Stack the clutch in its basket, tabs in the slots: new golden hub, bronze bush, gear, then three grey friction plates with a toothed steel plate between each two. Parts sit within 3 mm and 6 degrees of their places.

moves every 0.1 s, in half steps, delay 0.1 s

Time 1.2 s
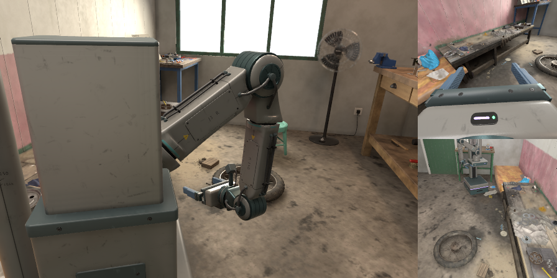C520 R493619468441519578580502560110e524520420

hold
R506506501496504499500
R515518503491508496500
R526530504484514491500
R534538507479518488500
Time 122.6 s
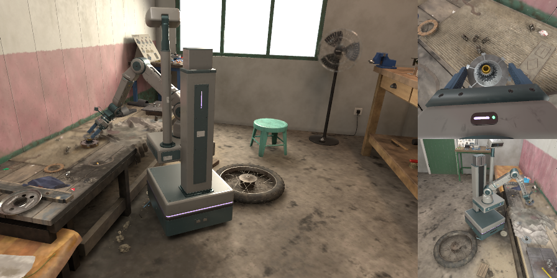C520 R309665703436566461448500585096e396555715

hold
hold
R491508496
R482518492e482520492
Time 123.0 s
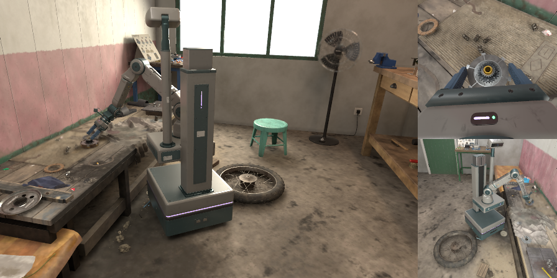C520 R309666702436566461448500585096e395555714

R486530493
R496530499
R500520500
hold
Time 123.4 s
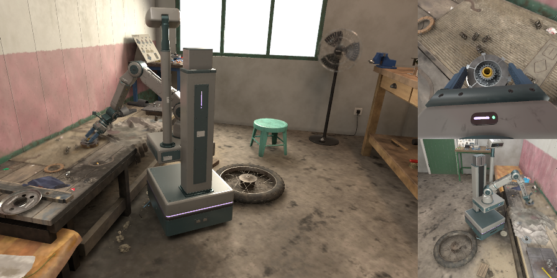C520 R306671701436566461448500585096e391560714

hold
hold
R500500502500498500500
hold
R500502500
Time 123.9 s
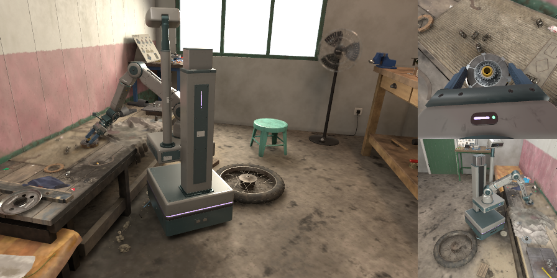C520 R306672700436566461448500585096e391561714

R502502500
R502502500
hold
R500500500
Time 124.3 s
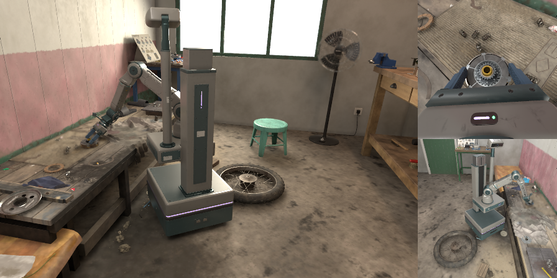C520 R306673701436566460447500585096e391561714

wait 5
R500500498
hold
hold
hold
R500500500500500500514
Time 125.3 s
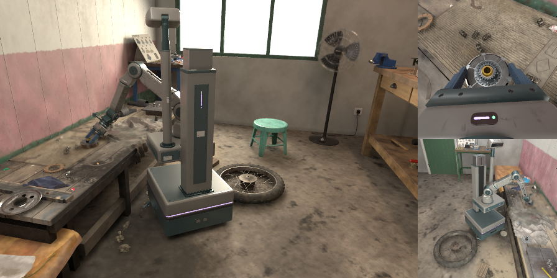C520 R306673700436566460447500585096e391561714

hold
hold
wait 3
R505478503
R510454508
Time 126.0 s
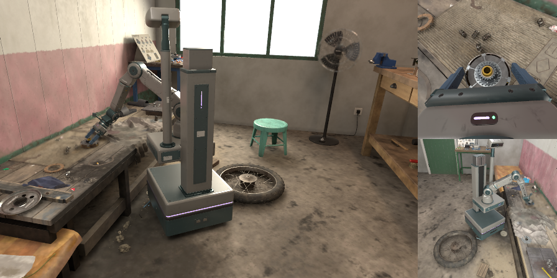C520 R306673700436566460447500585110e391561714

R524436517
R541434526
R555440533
R559454536
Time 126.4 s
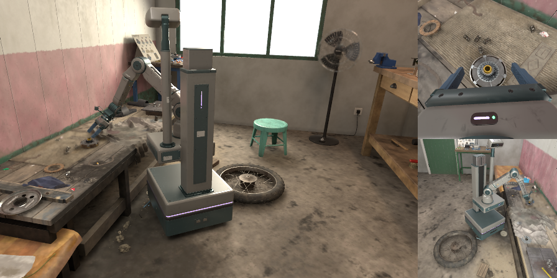C520 R311661704436566461447500585110e399552714

R552470531500500500500
R538478522
R519490510
R505496505
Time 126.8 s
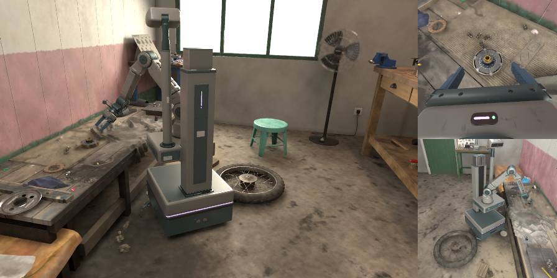C520 R322654710436566461448500585110e408544715

hold
R500500500
hold
hold
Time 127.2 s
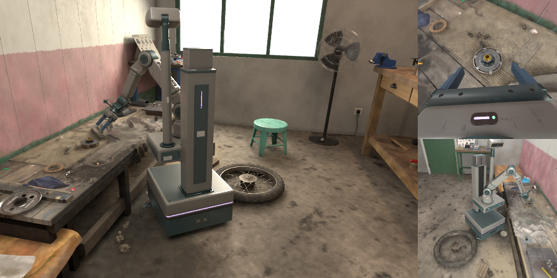C520 R323653711436566461447500585110e408544716

hold
hold
hold
hold
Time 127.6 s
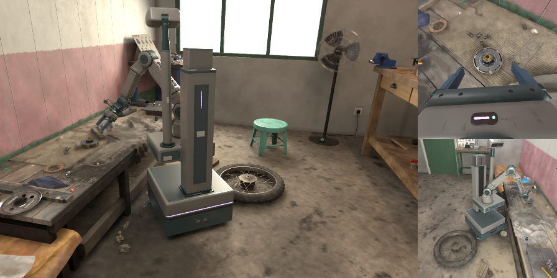C520 R323654710436566461447500585110e408544716

hold
hold
hold
hold
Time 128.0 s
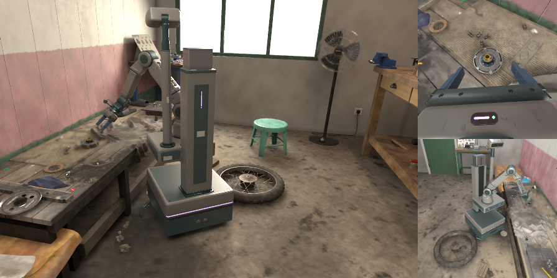C520 R323654710436566461447500585110e408544716

done
